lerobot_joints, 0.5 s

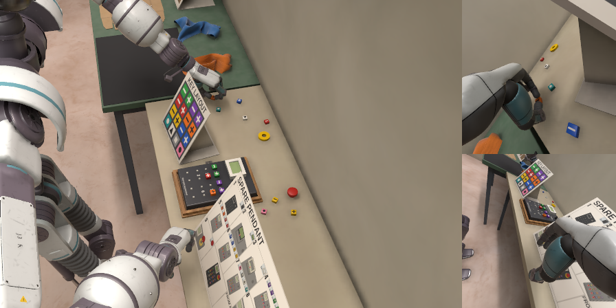R joints 31 90 -73 134 49 -16 3, 310 -293 877, 4 5 -100, 58 81 6, 70, tips 21 13 153, 30 103 155, 6 104 155. L joints 61 74 -97 100 4 -11 61, 579 439 803, 24 6 -97, -85 50 -18, 2, tips 24 -40 133, 27 -72 136, 9 -54 81. Torso joints 569. Base. Camera 275 -1005 2094, 17 65 -74, 97 -24 1
{"right_j1.pos": 30.9, "right_j2.pos": 89.8, "right_j3.pos": -73.4, "right_j4.pos": 133.5, "right_j5.pos": 49.1, "right_j6.pos": -16.3, "right_j7.pos": 2.9, "right_grip.pos": 59, "right_thumb_x.pos": 21.3, "right_thumb_y.pos": 13.1, "right_thumb_z.pos": 153.3, "right_index_x.pos": 29.8, "right_index_y.pos": 103.3, "right_index_z.pos": 154.9, "right_middle_x.pos": 5.8, "right_middle_y.pos": 103.6, "right_middle_z.pos": 154.5, "left_j1.pos": 61.4, "left_j2.pos": 74.3, "left_j3.pos": -97.0, "left_j4.pos": 100.2, "left_j5.pos": 4.1, "left_j6.pos": -11.2, "left_j7.pos": 61.5, "left_grip.pos": 2, "left_thumb_x.pos": 24.1, "left_thumb_y.pos": -40.4, "left_thumb_z.pos": 133.4, "left_index_x.pos": 26.8, "left_index_y.pos": -72.3, "left_index_z.pos": 136.0, "left_middle_x.pos": 9.0, "left_middle_y.pos": -54.2, "left_middle_z.pos": 80.5, "t1.pos": 568.8, "forward.pos": 0.0, "left.pos": 0.0, "turn_left.pos": 0.0}

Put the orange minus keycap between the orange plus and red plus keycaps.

{"right_j1.pos": 30.9, "right_j2.pos": 89.8, "right_j3.pos": -73.4, "right_j4.pos": 133.5, "right_j5.pos": 49.0, "right_j6.pos": -16.4, "right_j7.pos": 3.0, "right_grip.pos": 59, "right_thumb_x.pos": 21.4, "right_thumb_y.pos": 12.8, "right_thumb_z.pos": 153.3, "right_index_x.pos": 29.8, "right_index_y.pos": 103.5, "right_index_z.pos": 154.9, "right_middle_x.pos": 5.8, "right_middle_y.pos": 104.0, "right_middle_z.pos": 154.5, "left_j1.pos": 78.1, "left_j2.pos": 73.6, "left_j3.pos": -105.0, "left_j4.pos": 111.6, "left_j5.pos": 22.6, "left_j6.pos": -22.9, "left_j7.pos": 50.7, "left_grip.pos": 0, "left_thumb_x.pos": 24.7, "left_thumb_y.pos": -50.3, "left_thumb_z.pos": 129.3, "left_index_x.pos": 28.6, "left_index_y.pos": -62.5, "left_index_z.pos": 131.1, "left_middle_x.pos": 9.0, "left_middle_y.pos": -56.2, "left_middle_z.pos": 78.9, "t1.pos": 568.8, "forward.pos": 0.0, "left.pos": 0.0, "turn_left.pos": 0.0}
